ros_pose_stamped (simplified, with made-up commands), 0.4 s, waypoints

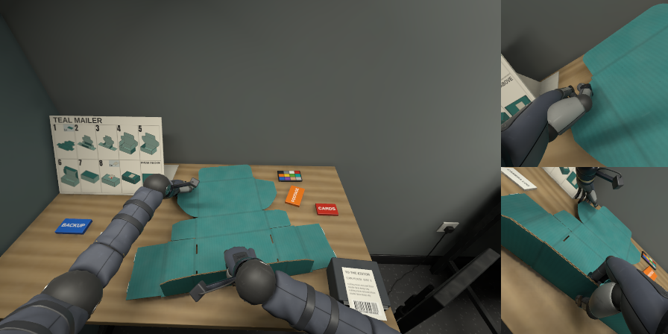R 411 55 907, -2 6 -100, 96 29 0, 0, tips 15 37 124, 21 50 125, 4 49 125, -13 47 121, -28 88 110. L 705 273 866, 2 -7 -100, -98 -18 0, 0, tips 53 -89 73, 23 -81 105, 4 -84 111, -13 -78 106, -32 -68 91. Base. Camera 136 2 1522, 77 2 -64, 3 -100 0
right_pose: {position: {x: 0.4113, y: 0.0552, z: 0.9073}, orientation: {x: -0.593, y: -0.804, z: -0.020, w: 0.025}}
right_gripper: {position: 0.0000}
right_thumb: {thumb_x: 0.0150, thumb_y: 0.0371, thumb_z: 0.1238}
right_index: {index_x: 0.0209, index_y: 0.0496, index_z: 0.1253}
right_middle: {middle_x: 0.0043, middle_y: 0.0490, middle_z: 0.1249}
right_ring: {ring_x: -0.0129, ring_y: 0.0472, ring_z: 0.1214}
right_little: {little_x: -0.0278, little_y: 0.0878, little_z: 0.1097}
left_pose: {position: {x: 0.7053, y: 0.2729, z: 0.8658}, orientation: {x: 0.766, y: -0.642, z: 0.030, w: 0.023}}
left_gripper: {position: 0.0000}
left_thumb: {thumb_x: 0.0531, thumb_y: -0.0885, thumb_z: 0.0731}
left_index: {index_x: 0.0231, index_y: -0.0807, index_z: 0.1051}
left_middle: {middle_x: 0.0045, middle_y: -0.0839, middle_z: 0.1110}
left_ring: {ring_x: -0.0133, ring_y: -0.0783, ring_z: 0.1057}
left_little: {little_x: -0.0321, little_y: -0.0685, little_z: 0.0906}
base: {forward: 0.0000, left: 0.0000, turn_left: 0.000}

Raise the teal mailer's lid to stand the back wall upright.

right_pose: {position: {x: 0.4117, y: 0.0569, z: 0.8954}, orientation: {x: -0.594, y: -0.804, z: -0.009, w: 0.007}}
right_thumb: {thumb_x: 0.0162, thumb_y: 0.0630, thumb_z: 0.1119}
right_index: {index_x: 0.0192, index_y: 0.0325, index_z: 0.1173}
right_middle: {middle_x: 0.0046, middle_y: 0.0450, middle_z: 0.1228}
right_ring: {ring_x: -0.0116, ring_y: 0.0422, ring_z: 0.1187}
right_little: {little_x: -0.0271, little_y: 0.0890, little_z: 0.1096}
left_pose: {position: {x: 0.7058, y: 0.2712, z: 0.8674}, orientation: {x: 0.766, y: -0.642, z: 0.030, w: 0.022}}
left_thumb: {thumb_x: 0.0530, thumb_y: -0.0886, thumb_z: 0.0732}
left_index: {index_x: 0.0226, index_y: -0.0812, index_z: 0.1051}
left_middle: {middle_x: 0.0044, middle_y: -0.0841, middle_z: 0.1106}
left_ring: {ring_x: -0.0133, ring_y: -0.0782, ring_z: 0.1056}
left_little: {little_x: -0.0321, little_y: -0.0684, little_z: 0.0906}
base: {forward: -0.0001, left: 0.0000, turn_left: 0.000}
